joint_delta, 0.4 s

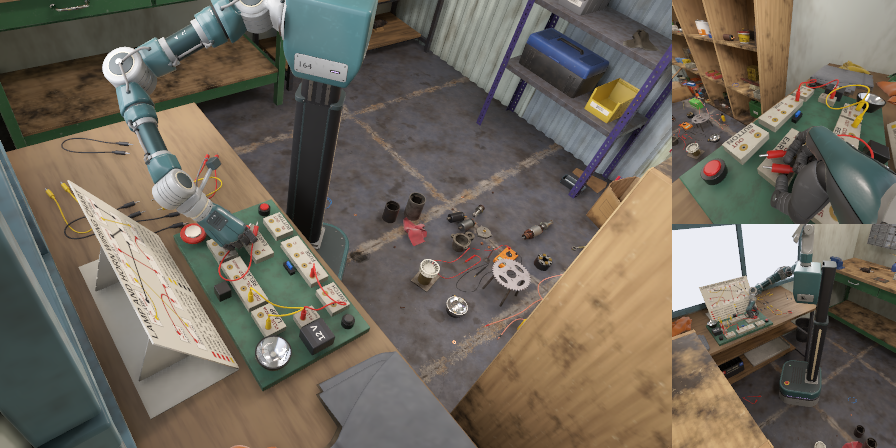R joints 53 50 -80 91 114 -51 -32, 431 -72 818, -46 25 -85, 47 88 0, 8, tips 17 31 106, 18 64 108, 6 43 74, -10 40 66, -21 39 60. Torso joints 723. Base. Camera 1211 182 1791, -67 -3 -74, -19 97 14

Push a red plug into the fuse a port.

R499500500498502498498498t500502500i500497499m500500500r500500500l499499501
